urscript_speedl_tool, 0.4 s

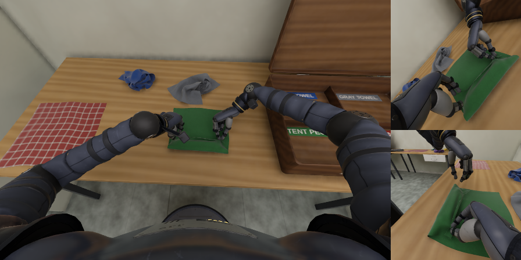R 108 595 337, -5 81 -58, -99 2 12, 0, tips 13 39 125, 17 52 125, 6 44 67, -10 41 60, -21 40 53. L -75 538 320, 0 100 0, -38 0 -92, 18, tips 15 -30 124, 24 -63 125, 6 -63 125, -10 -40 66, -21 -39 60. Base. Head 0 58. Camera 621, 0 85 53, 100 0 0

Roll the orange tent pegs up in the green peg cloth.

speedl(in_tool([-0.002, -0.002, 0.001, 0.00, 0.00, 0.00]), a=5) # right
rq_move(232) # right
set_thumb([0.001, -0.012, 0.001]) # right
set_index([-0.001, 0.012, 0.000]) # right
set_middle([0.000, -0.004, 0.013]) # right
set_ring([0.000, 0.001, 0.001]) # right
set_little([0.000, -0.002, 0.007]) # right
speedl(in_tool([0.000, 0.000, 0.000, 0.00, 0.00, 0.00]), a=5) # left
rq_move(205) # left
set_thumb([0.000, 0.000, 0.000]) # left
set_index([0.000, 0.000, 0.000]) # left
set_middle([0.000, 0.000, 0.000]) # left
set_ring([0.000, 0.000, 0.000]) # left
set_little([0.000, 0.000, 0.000]) # left
set_base([0.000, 0.000, 0.000])
set_head([0.00, 0.00])
